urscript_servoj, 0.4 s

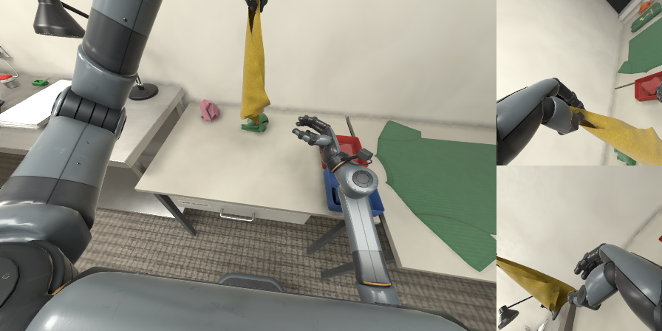R joints -6 14 -2 112 -91 29 -156, 548 -107 1084, 32 94 13, 94 -33 0, 34, tips 17 21 124, 26 72 125, 6 72 125, -13 40 67. L joints 76 40 -21 100 65 -86 4, 624 47 1343, 40 -8 -91, -55 77 -31, 0, tips 16 -47 120, 24 -56 125, 6 -56 124, -13 -51 121. Torso joints 668. Base. Head 6 52. Camera 125 8 1416, 61 6 -79, 10 -99 0
servoj([-0.1062, 0.2374, -0.0362, 1.9474, -1.5867, 0.5108, -2.7177]) # right
rq_move(164) # right
set_thumb([0.017, 0.021, 0.124]) # right
set_index([0.026, 0.072, 0.125]) # right
set_middle([0.006, 0.072, 0.125]) # right
set_ring([-0.013, 0.040, 0.067]) # right
servoj([1.3344, 0.7021, -0.3751, 1.7393, 1.1415, -1.4983, 0.0623]) # left
rq_move(255) # left
set_thumb([0.016, -0.047, 0.120]) # left
set_index([0.024, -0.056, 0.125]) # left
set_middle([0.006, -0.056, 0.124]) # left
set_ring([-0.013, -0.051, 0.121]) # left
set_torso([0.668])
set_base([0.000, 0.000, 0.0000])
set_head([0.1040, 0.9077])

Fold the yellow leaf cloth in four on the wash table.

set_ring([-0.013, 0.040, 0.066]) # right
set_thumb([0.021, -0.072, 0.106]) # left
set_index([0.022, -0.036, 0.115]) # left
set_middle([0.006, -0.046, 0.120]) # left
set_head([0.1022, 0.9072])
